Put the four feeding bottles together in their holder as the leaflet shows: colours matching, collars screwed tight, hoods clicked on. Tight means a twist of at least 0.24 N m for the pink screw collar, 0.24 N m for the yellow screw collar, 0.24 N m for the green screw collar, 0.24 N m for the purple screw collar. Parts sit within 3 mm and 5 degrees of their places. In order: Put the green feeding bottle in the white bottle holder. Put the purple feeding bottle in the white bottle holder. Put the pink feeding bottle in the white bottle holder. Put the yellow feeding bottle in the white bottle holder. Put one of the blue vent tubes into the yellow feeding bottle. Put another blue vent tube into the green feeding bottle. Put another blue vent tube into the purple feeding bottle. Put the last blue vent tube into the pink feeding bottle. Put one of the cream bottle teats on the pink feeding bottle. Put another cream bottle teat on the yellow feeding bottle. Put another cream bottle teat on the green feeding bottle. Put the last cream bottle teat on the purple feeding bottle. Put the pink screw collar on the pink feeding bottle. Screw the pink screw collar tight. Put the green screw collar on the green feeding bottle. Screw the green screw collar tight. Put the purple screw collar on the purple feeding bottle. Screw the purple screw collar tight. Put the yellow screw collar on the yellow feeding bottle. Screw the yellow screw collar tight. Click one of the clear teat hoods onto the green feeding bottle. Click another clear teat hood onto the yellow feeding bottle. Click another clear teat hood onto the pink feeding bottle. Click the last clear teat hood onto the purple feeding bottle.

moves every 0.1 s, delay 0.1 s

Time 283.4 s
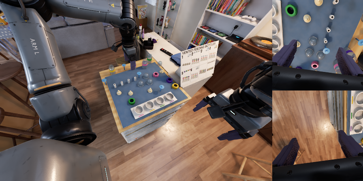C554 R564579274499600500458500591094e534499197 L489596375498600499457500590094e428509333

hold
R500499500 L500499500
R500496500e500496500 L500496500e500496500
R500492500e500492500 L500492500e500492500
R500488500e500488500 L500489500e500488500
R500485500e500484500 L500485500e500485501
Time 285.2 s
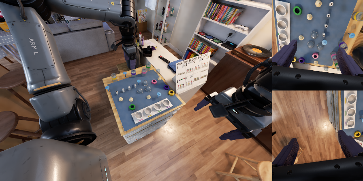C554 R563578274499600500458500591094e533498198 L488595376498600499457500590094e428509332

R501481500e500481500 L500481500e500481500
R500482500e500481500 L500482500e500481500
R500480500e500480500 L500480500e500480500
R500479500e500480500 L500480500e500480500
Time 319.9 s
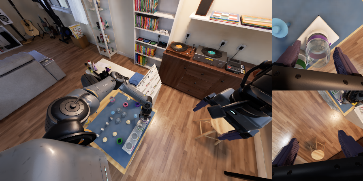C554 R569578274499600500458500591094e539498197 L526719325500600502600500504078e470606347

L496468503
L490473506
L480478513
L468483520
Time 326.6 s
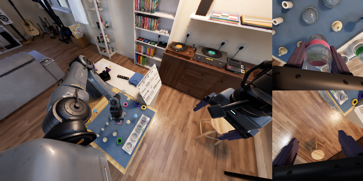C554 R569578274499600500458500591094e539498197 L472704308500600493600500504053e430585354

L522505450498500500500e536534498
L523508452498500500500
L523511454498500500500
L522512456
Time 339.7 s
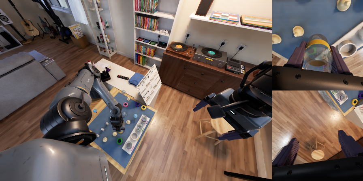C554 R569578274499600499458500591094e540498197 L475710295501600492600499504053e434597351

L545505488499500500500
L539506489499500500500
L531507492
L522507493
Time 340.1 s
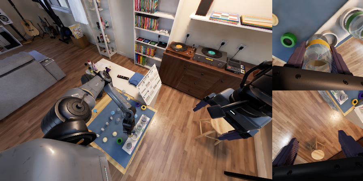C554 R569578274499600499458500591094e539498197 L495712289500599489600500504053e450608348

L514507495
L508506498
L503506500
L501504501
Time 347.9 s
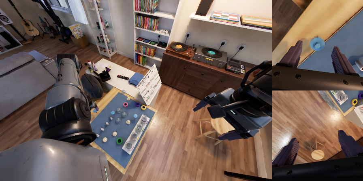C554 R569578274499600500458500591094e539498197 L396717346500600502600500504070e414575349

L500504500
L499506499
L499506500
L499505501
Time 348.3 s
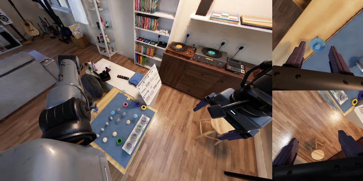C554 R569578274499600500458500591094e539498197 L396719346500600502600500504048e414577349

L500505500
L500505499
L500505500
L500504501
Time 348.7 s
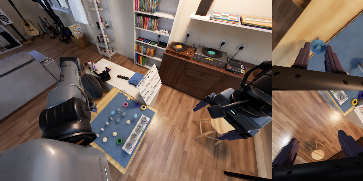C554 R569578274499600500458500591094e539498197 L396722346500600502600500504036e414580349

hold
L500501500
hold
hold
L500500500500500500471
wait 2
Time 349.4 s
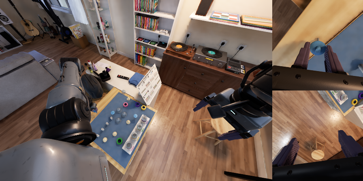C554 R569578274499600500458500591094e539498197 L396723346500600502600500504036e414580349

hold
hold
hold
L500496500
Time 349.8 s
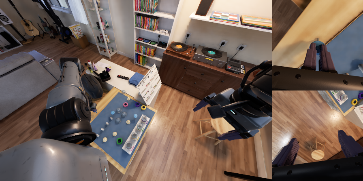C554 R569578274499600500458500591094e539498197 L396723346500600502600500504012e414580349

L500488499
L503482498
L507480497
L515480493
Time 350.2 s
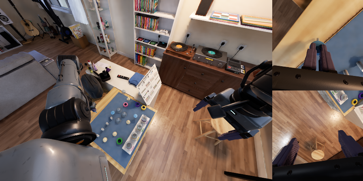C554 R569578274499600500458500591094e539498197 L397717345500600502600500504012e413573350

L524480487
L532481482e494477497
L537481479
L541482477
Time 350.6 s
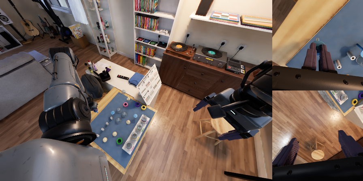C554 R569578274499600500458500591094e539498197 L407709340500600502600500504012e412565349

L542483475
L544485475
L545487475
L545488475
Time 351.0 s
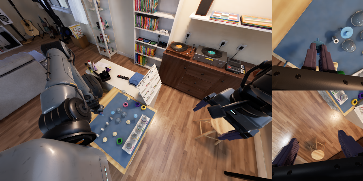C554 R569578274499600500458500591094e539498197 L428700328500600502600500504012e411559348

L544489474
L544489474
L544489474
L544489475
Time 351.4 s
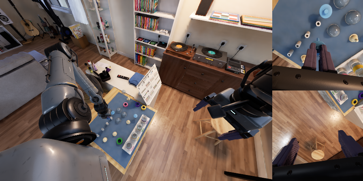C554 R569578274499600499458500591094e539498197 L445696318500600502600500504012e413563349

L545489474
L545490474
L545491475
L544491475e546545505
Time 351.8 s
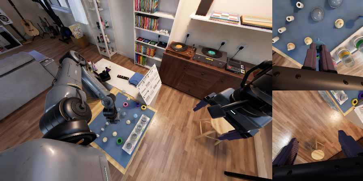C554 R569578274499600499458500591094e539498197 L465691307500600502600500504012e421577352

L544493476e554544502
L544494477
L542496475
L538499476e563523492
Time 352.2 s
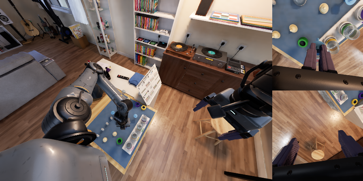C554 R569578274499600499458500591094e539498197 L485687297500600501600499504012e442596353

L533504480e559508493
L525509486e544502493
L514516491e524502494
L507521496
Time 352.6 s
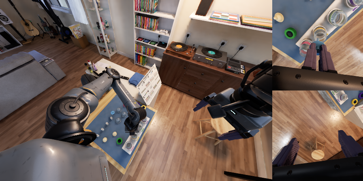C554 R569578274499600499458500591094e539498197 L500689288500600502600500504012e467602350

L502524500
L500523500
L500519501
L501514501
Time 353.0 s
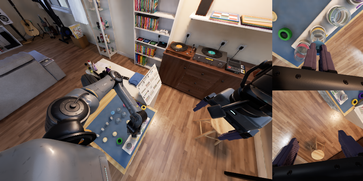C554 R569578274499600500458500591094e539498197 L502699287499600502600500504012e468606348

L500509500
L500505500
L500502500
hold
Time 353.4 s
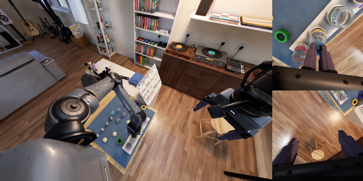C554 R569578274499600500458500591094e539498197 L502704287500600502600500504012e467607347

hold
L500501500
L500503500
L500505501
L500505501
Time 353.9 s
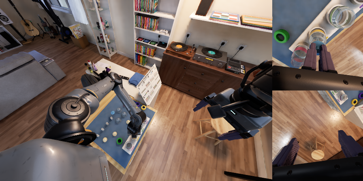C554 R569578274499600500458500591094e539498197 L502705287500600502600500504012e467608347

L499505501
L499505500
L500505500
L501504500
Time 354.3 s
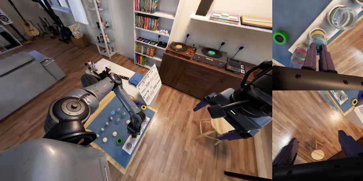C554 R569578274499600500458500591094e540498197 L502707287500600502600500504012e466609347

L500504500
L500504500
L500504500
L500504500
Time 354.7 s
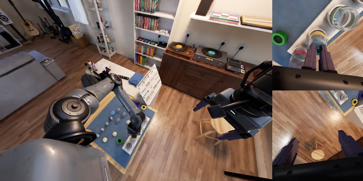C554 R569578274499600500458500591094e539498197 L502709288500600502600500504012e466609346

L500504500
L500500500
hold
hold
hold
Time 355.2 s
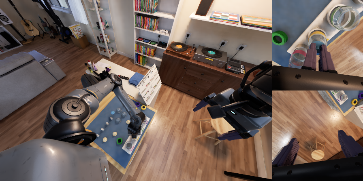C554 R569578274499600500458500591094e540498197 L502709287500600502600500504012e466610346

hold
hold
L499500500500500500524
hold
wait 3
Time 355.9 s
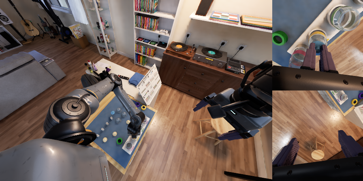C554 R569578274499600500458500591094e539498197 L502709287500600502600500504022e466610346

hold
L500496500
L500488499
L497484502
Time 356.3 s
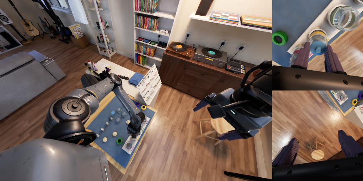C554 R569578274499600500458500591094e539498197 L502708287500600502600500504036e466609347

L491486508
L483491516
L476496523
L470500529
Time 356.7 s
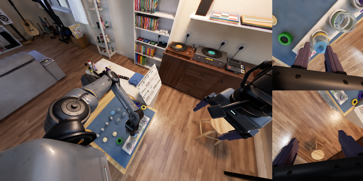C554 R569578274499600500458500591094e540498197 L497702292500600502600500504036e456603351

L467503532
L464505533
L464505533
L463505534
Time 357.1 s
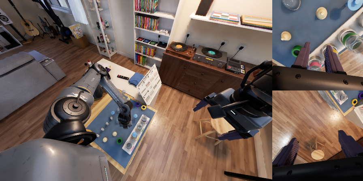C554 R569578274499600500458500591094e540498197 L483704304500600502600500504036e441594354

L463506535
L462508535
L462510535
L463510534
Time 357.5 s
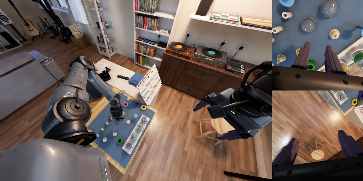C554 R569578274499600500458500591094e540498197 L467706320500600502600500504036e425582353

L465509532
L470509528
L477509523
L483509517
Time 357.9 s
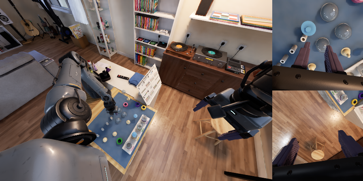C554 R569578274499600500458500591094e540498197 L451711334500600502600500504036e418575351

L488508511
L492506507
L496506505
L498505503
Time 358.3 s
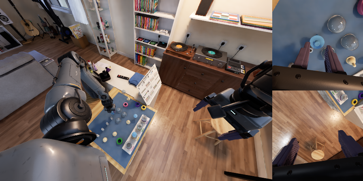C554 R569578274499600500458500591094e539498197 L445714339500600501600500504036e417575351

hold
hold
hold
L500501500
L500503500
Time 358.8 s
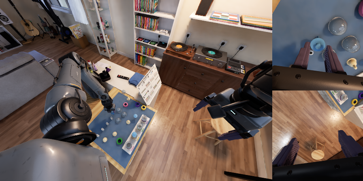C554 R569578274499600500458500591094e539498197 L445716340500600502600500504036e418576351

L500504499
L500505499
L500506499
L499506500
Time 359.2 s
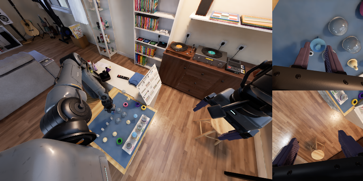C554 R569578274499600500458500591094e539498197 L445717340500600502600500504036e419577352

L499505500
L499504500
L500504500
hold
